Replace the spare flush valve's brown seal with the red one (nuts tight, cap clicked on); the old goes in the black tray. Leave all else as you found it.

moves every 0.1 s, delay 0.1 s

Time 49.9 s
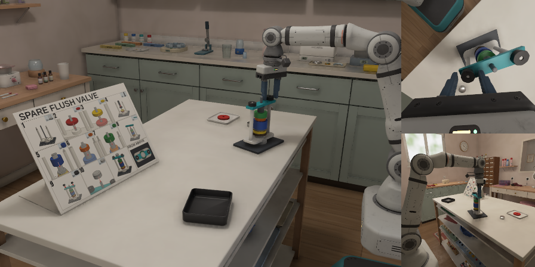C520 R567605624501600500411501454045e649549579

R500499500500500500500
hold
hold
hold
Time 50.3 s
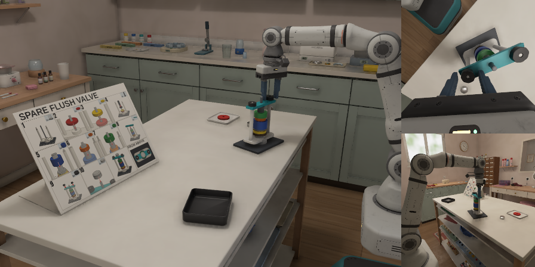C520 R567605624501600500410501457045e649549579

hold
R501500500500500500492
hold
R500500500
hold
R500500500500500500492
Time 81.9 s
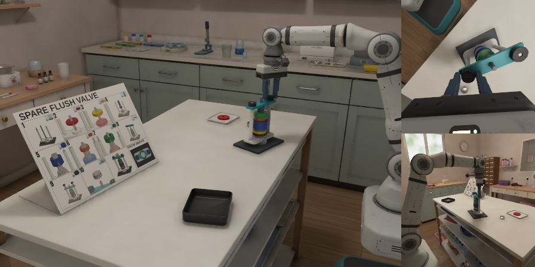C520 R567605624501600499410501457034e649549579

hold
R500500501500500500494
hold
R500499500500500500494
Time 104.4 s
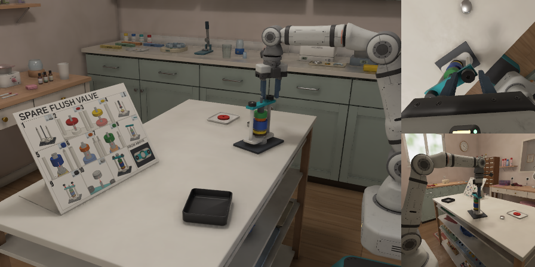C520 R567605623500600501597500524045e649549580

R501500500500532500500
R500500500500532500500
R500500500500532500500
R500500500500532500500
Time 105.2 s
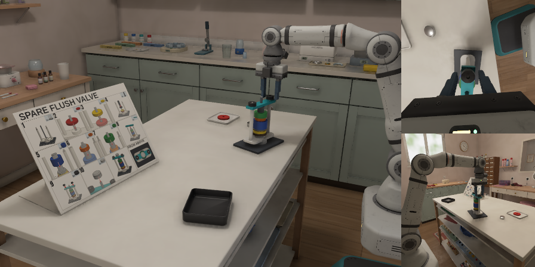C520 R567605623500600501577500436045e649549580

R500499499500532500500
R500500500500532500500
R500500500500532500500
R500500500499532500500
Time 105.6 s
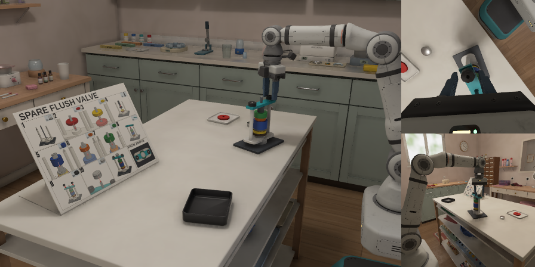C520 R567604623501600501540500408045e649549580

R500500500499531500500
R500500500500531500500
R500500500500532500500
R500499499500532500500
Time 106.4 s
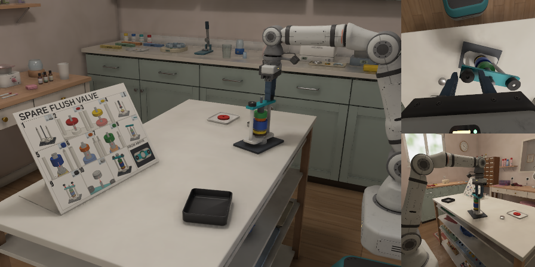C520 R567605624501600499451500413045e649549580

R501499500500532500500
R501500501500532500500
R500500501500528500500
R500500500500516500500
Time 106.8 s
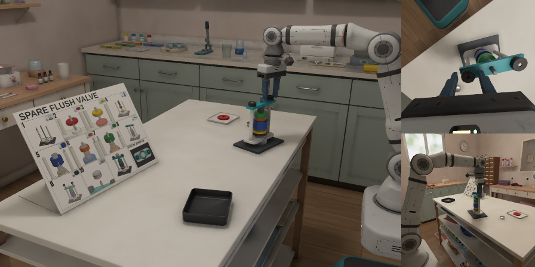C520 R567604624500600499417500445045e649549579

hold
hold
hold
hold
hold
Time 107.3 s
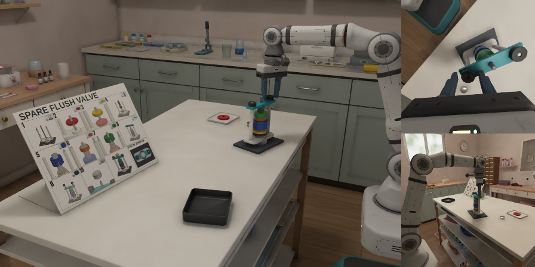C520 R567605624500600499410500457045e649549579

hold
R500500500500500500494
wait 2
R500499500500500500494
R500499500500500500494
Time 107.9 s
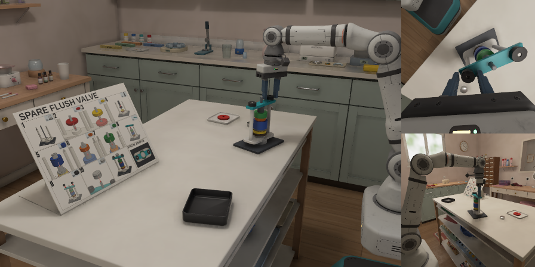C520 R567605624500600499410500457037e649549579

R500500500500500500494
R500500500500500500494
R500500500500500500494
hold
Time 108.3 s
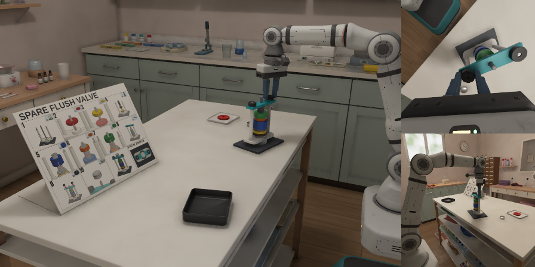C520 R567604624500600499410500457029e649549579

hold
R500500500500500500494
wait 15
R500500500500495500500
R500500500500480500500
R500500500500466500500
R500500500500460500500
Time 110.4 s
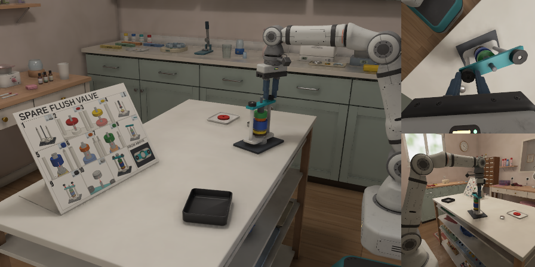C520 R567604624500600499415500447029e649549579

R500500500500459500500
R500500500500459500500
R500500500500459500500
R500500500500459500500
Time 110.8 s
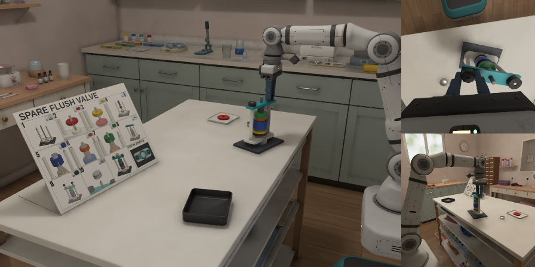C520 R567604624501600499459500409029e649549580

R500500500500459500500
R500500500500459500500
R500500500500459500500
R500500500500458500500
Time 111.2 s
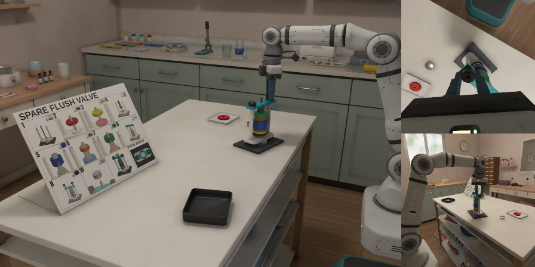C520 R567604624501600500518500402029e649549580

R500500500500458500500
R500500500500459500500
R500500500500459500500
R500500500500459500500
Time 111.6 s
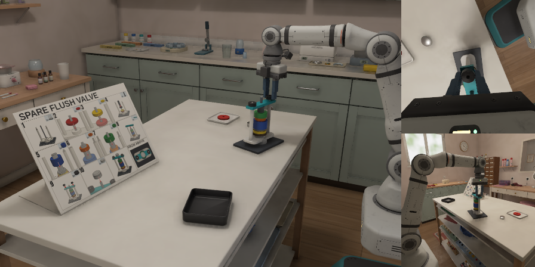C520 R567604623501600501570500429029e648549580

R500500500500459500500
R500500500500459500500
R500500500500459500500
R500500500500459501500
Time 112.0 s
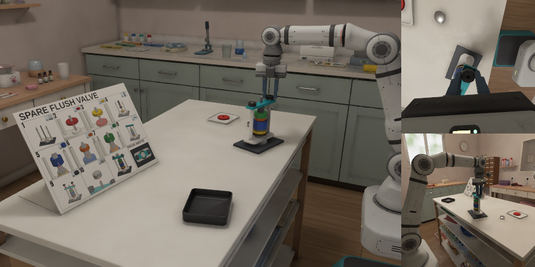C520 R567604623500600501598500481029e648549580

R500500500500459501500
R500500500500464500500
R500500500500479500500
R500500500500492500500
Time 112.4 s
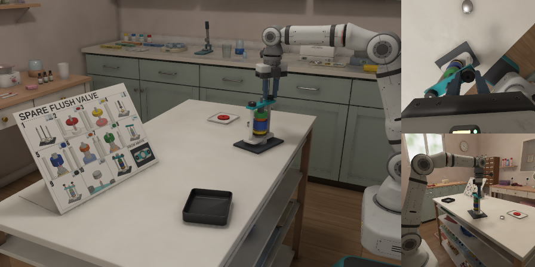C520 R567604623499600501593500537029e649549580

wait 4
R500499500
hold
hold
R500499500
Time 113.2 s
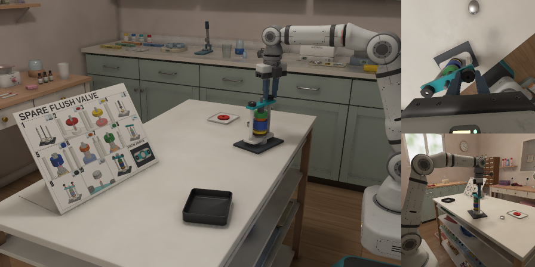C520 R567604623499600501590500543029e649549580

hold
R500499500
R500499500
R501498500
hold
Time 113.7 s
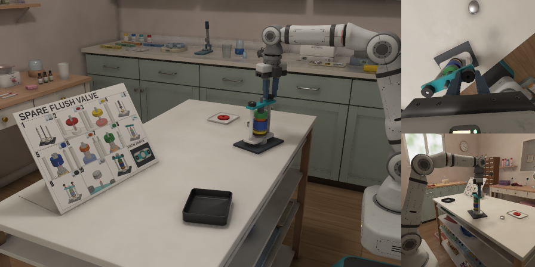C520 R567604623499600501590500543029e649549580

R500498499
hold
hold
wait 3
R500497500500500500490
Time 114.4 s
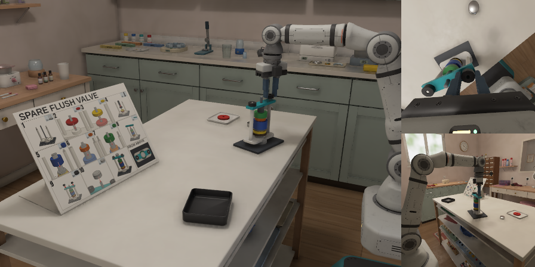C520 R567603623499600501590500543029e649549579

R501493500
R500491500
R500491501
R499491505500503500500
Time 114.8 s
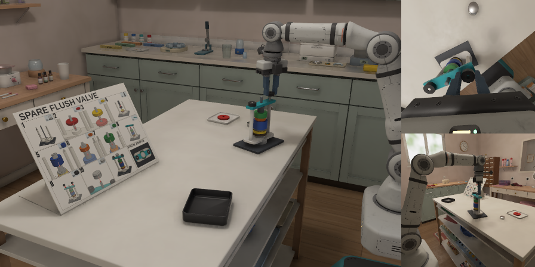C520 R567600623499600501590500543029e649549580

R499490512500506500500
R500492521500510500500
R501497529500512500500
R502501536500515500500
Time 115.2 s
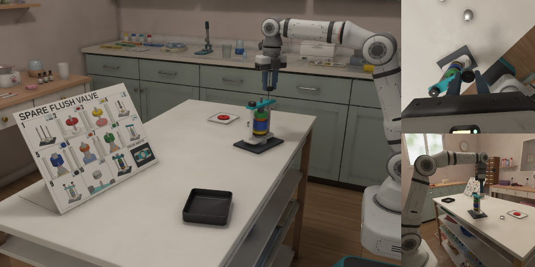C520 R567597630500600501594500533029e646550582

R502504539500516500500
R502506540500517500500
R501508541500517500500
R499510542501517500500
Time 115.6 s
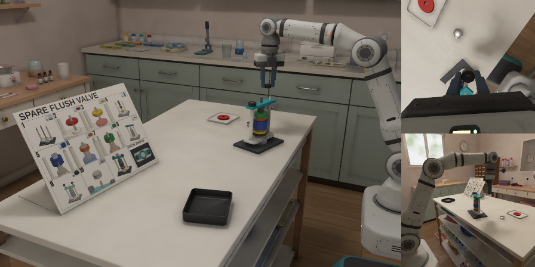C520 R568598644500600500599500514029e642554590

R498514542501517500500
R497518538500517500500
R497523535500517500500
R499528530501517500500
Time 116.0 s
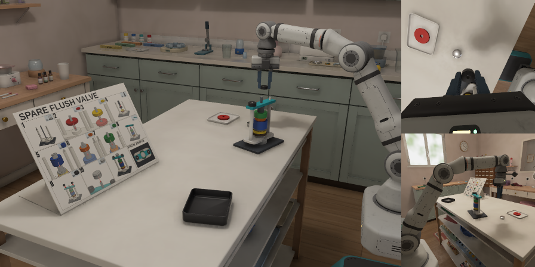C520 R567605663500600500599500486029e636560601

R501532525501517500500
R501535521500517500500
R501537518500517500500
R502538515500516500500
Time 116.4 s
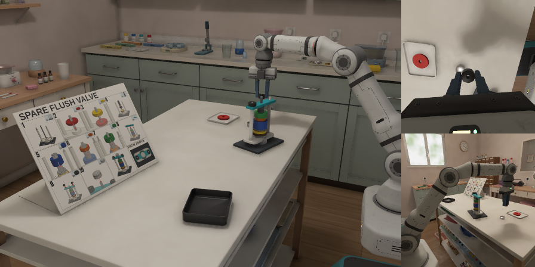C520 R567619673500600500592500462029e633565608

R502538510501516500500
R500537506501515500500
R500533503500513500500
R500528502500511500500
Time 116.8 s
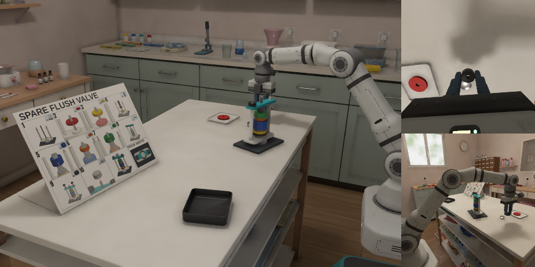C520 R567635677501600501581500442029e632567611

R500524501500510500500
R500519500500508500500
R501514500500506500500
R501507500
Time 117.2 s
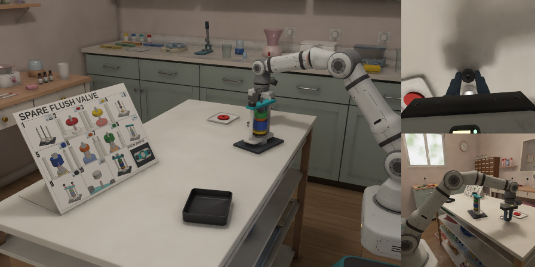C520 R567645677501600501573500432029e631569612

R501502500
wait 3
R500500500
R500501500
R500502500
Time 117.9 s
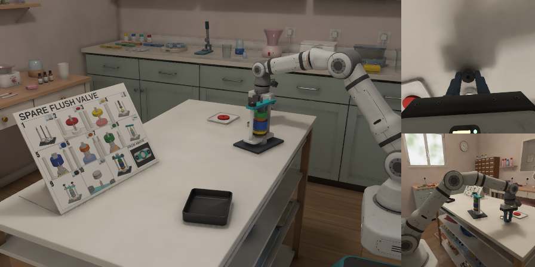C520 R568646677501600501572500430029e631569612

R500502500
R500502500
R500502500
R501502500
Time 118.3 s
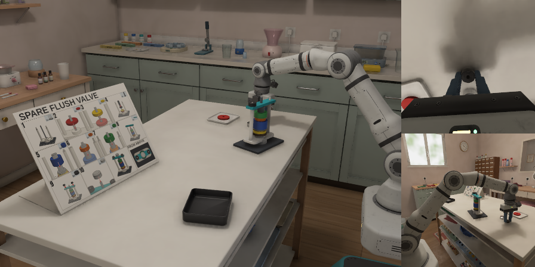C520 R568647677501600501572500430029e630569612

hold
R500501500
hold
R500502499
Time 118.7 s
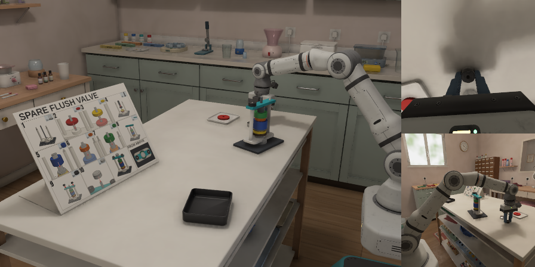C520 R568648677501600501572500430029e631569613

R500502499
R500500500
hold
hold
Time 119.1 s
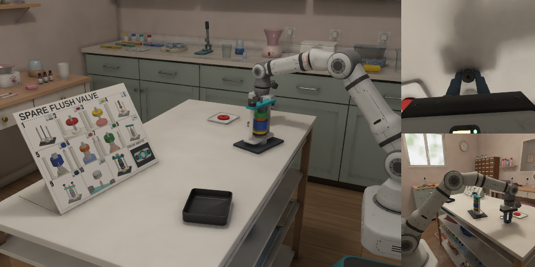C520 R568648677501600501572500431029e630569612

hold
hold
hold
R500500500500500500515
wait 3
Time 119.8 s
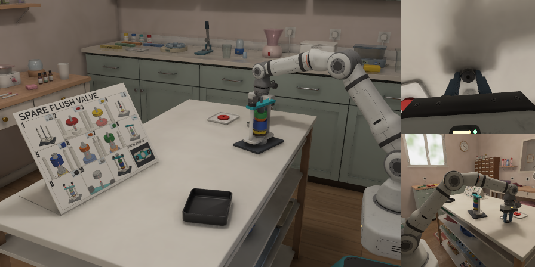C520 R568648677501600501572500430038e630569613

hold
hold
R500492499
R499483499
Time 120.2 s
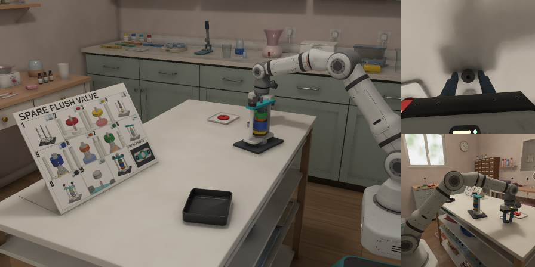C520 R568648677501600501572500430044e630569613

R499473499
R500467498
R500460496
R499457493
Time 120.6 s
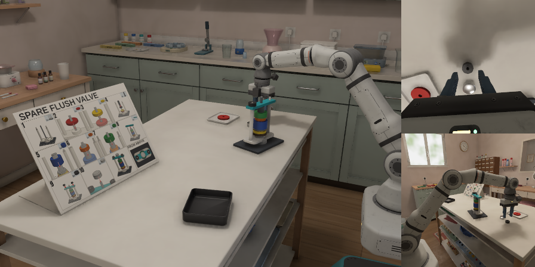C520 R567636677501600501572500430044e631568611

R496457490
R495458487500501501500
R493460484
R492461480500500500500
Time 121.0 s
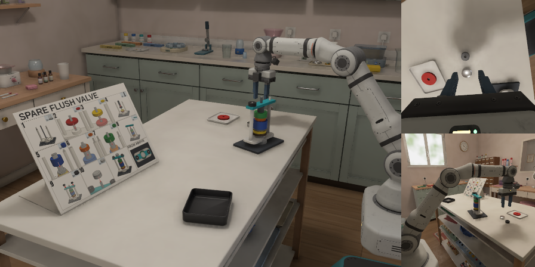C520 R566618672500600501571501430044e632565608

R489465475
R488469471
R487473467
R486476463
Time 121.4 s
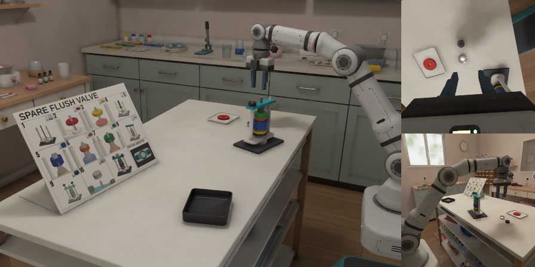C520 R561604661500600501572501430044e631564604

R484481460
R484486459
R485491459
R486493459
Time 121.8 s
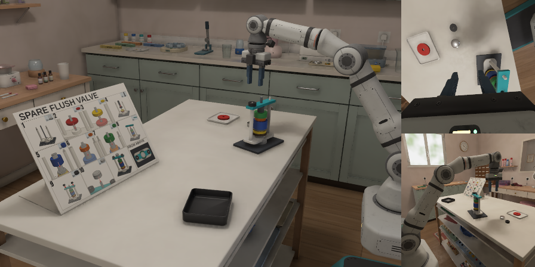C520 R555597645500600501572501430044e630561597

R488494458
R489495458
R491496457
R492499457
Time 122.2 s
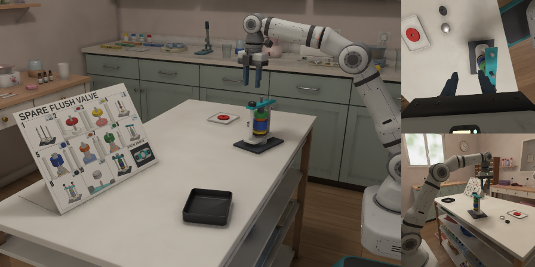C520 R549594627500600501572501430044e630559589

R494504460
R495507465500500501500
R498509472
R501508476
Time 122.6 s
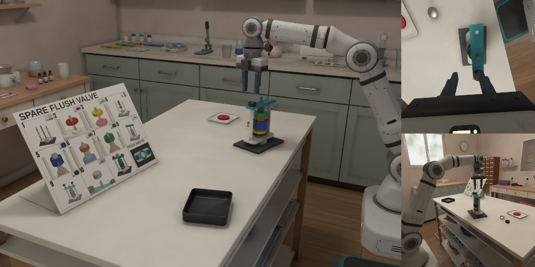C520 R547596611500600502572501430044e632556581

R503509482
R503508487
R502505493
hold
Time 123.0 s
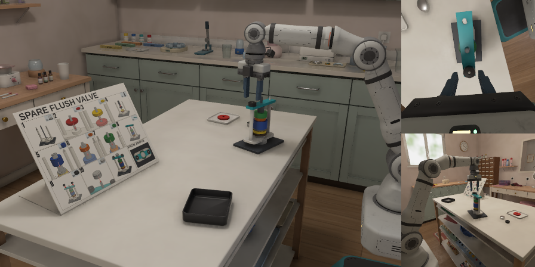C520 R548600604499600501571501430044e636553577

hold
hold
R500503501
R500507501
R501509501
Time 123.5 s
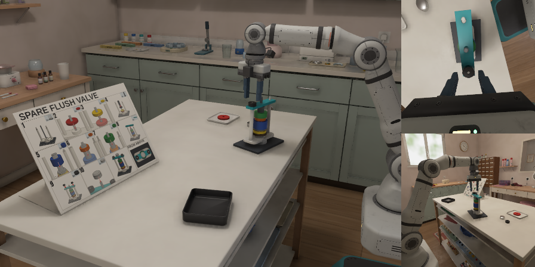C520 R548600604499600501572501430044e636553577

R501508500
R501508500
R500508499
hold
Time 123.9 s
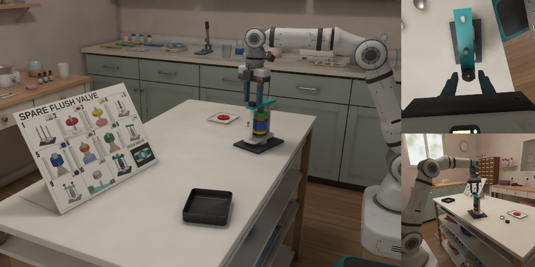C520 R548604604500600501572501430044e637553577

hold
hold
R500500500500500500492
hold
hold
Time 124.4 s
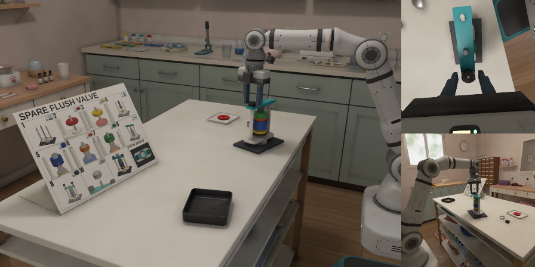C520 R548605604499600501572501430044e637553577

R501500500500500500492
hold
R500500501500500500492
hold
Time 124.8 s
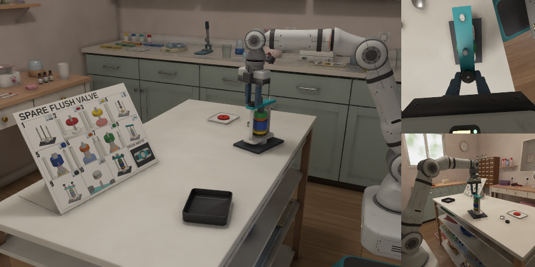C520 R548605604499600501572501430030e637553577

hold
R500500500
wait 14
R500500500500497500500
R500500500500491500500
R500500500500486500500
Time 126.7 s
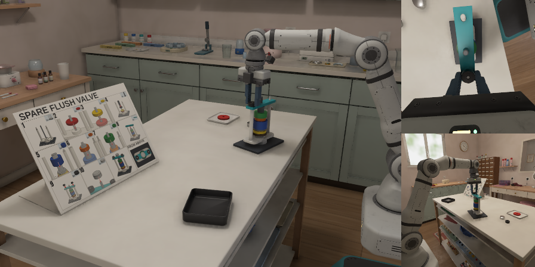C520 R548605604499600501573501432029e637553577

R500500500500484500500
R500500500500483500500
R500500500500483500500
R500500500500484500500
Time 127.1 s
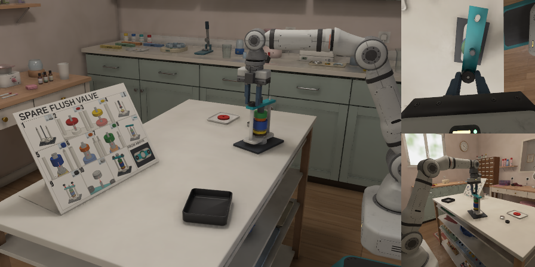C520 R548605604499600501587501451029e637553577

R500500500500484500500
R500500500500484500500
R501500500500484500500
R501500500500484500500
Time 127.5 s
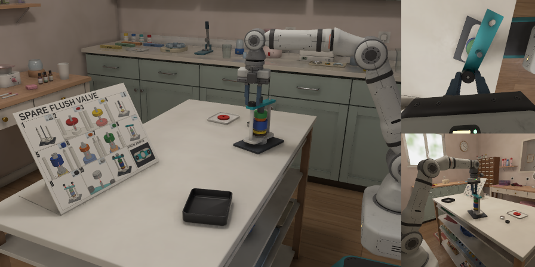C520 R548605604499600501596501473029e637553577

R501500500500484500500
R500499500500485500500
R500499500500485500500
R500499500500484500500
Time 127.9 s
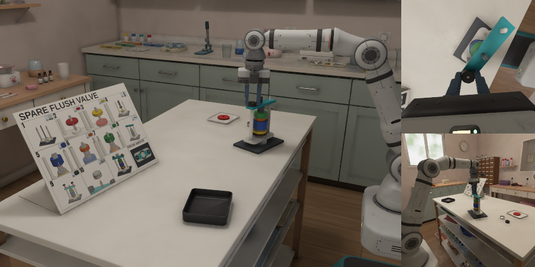C520 R548605604499600501600501495029e637553577

R500499500500484500500
R500499500500484500500
R500499500500484500500
R500499500500487500500
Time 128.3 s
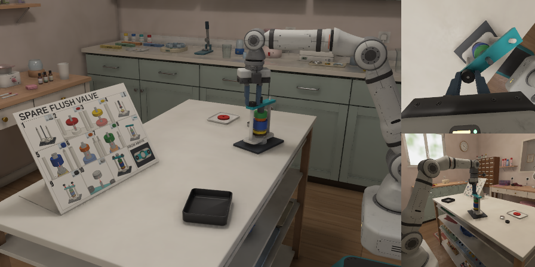C520 R548605604499600500598501518029e637553577

hold
hold
hold
R500499500501495500500
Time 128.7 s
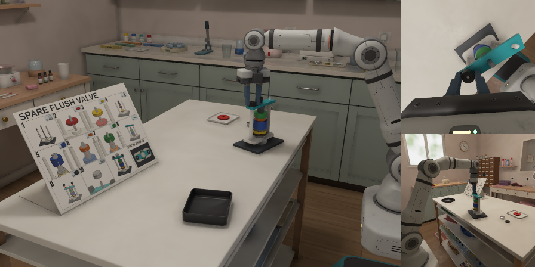C520 R548605604499600500596501527029e637553577

R500499500501486500500
R500499500500479500500
R500499500500476500500
R500499500500476500500
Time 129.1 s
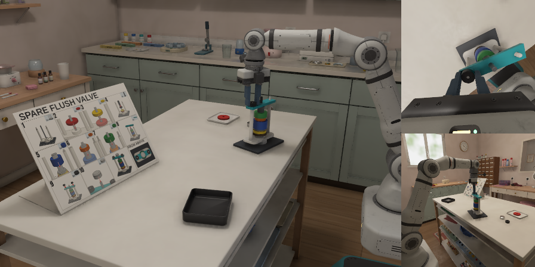C520 R548605604498600500588501547029e637553577

R500499500500476500500
R500499500500481500500
hold
hold
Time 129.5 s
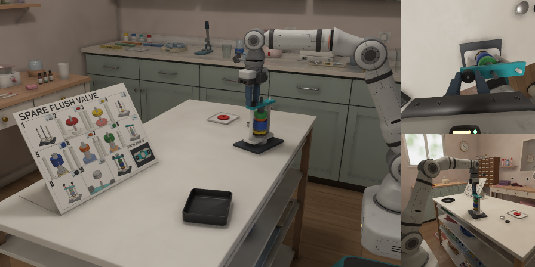C520 R548605604498600500571501571029e637553577

R500499500500500500500
hold
R500500500500500500516
hold
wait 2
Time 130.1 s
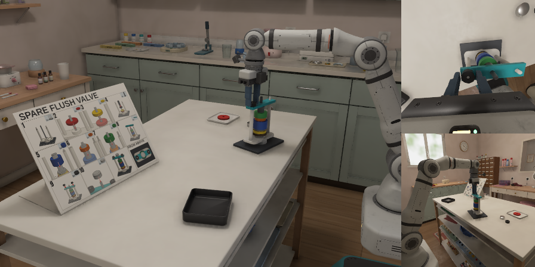C520 R548605604498600500570501571039e636553577

hold
hold
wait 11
R500499500500507500500
R501499500500519500500
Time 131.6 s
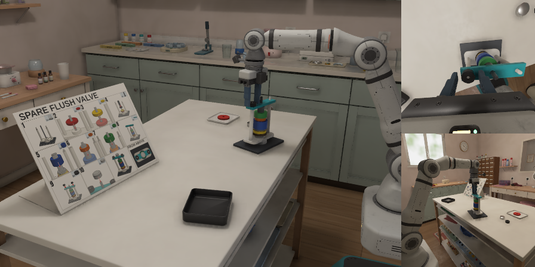C520 R548605604498600500571501570045e636553577

R501500500500529500500
R500500499500532500500
R500500499500532500500
R500500499500532500500
